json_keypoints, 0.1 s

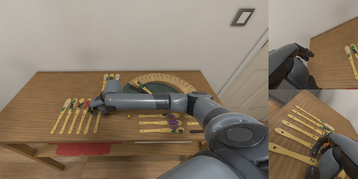R 535 -9 -1, -5 2 -100, 62 78 -1, 13, tips 17 25 108, 26 64 109, 6 45 66, -13 42 59. L 516 320 295, 0 0 -100, -100 0 0, 96, tips 17 13 122, 29 -106 123, 6 -107 125, -18 -107 121. Base. Head -25 46. Camera 123 -34 569, 63 -29 -72, -42 -91 0
{"right": {"points": [540.6, -11.8, 119.2, 524.9, -22.2, -0.5, 545.5, 3.7, -0.8], "thumb": [17.3, 24.9, 108.2], "index": [25.5, 64.2, 109.0], "middle": [5.6, 44.8, 65.8], "ring": [-13.4, 41.9, 58.5]}, "left": {"points": [515.8, 320.2, 415.3, 457.7, 319.9, 295.3, 573.7, 319.7, 295.2], "thumb": [16.8, 12.6, 122.0], "index": [29.1, -106.0, 123.5], "middle": [5.6, -106.9, 124.6], "ring": [-18.0, -107.0, 121.0]}, "base": [0.0, 0.0, 0.000], "head": [-0.438, 0.802]}

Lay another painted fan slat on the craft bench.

{"right": {"points": [540.7, -11.9, 119.7, 524.5, -22.8, 0.1, 546.0, 4.2, -0.3], "thumb": [17.2, 24.2, 108.8], "index": [25.1, 63.7, 109.0], "middle": [5.6, 44.8, 65.7], "ring": [-13.3, 41.9, 58.4]}, "left": {"points": [516.0, 319.8, 415.0, 457.9, 319.6, 295.1, 573.9, 319.4, 294.9]}, "base": [0.0, -0.1, 0.000]}
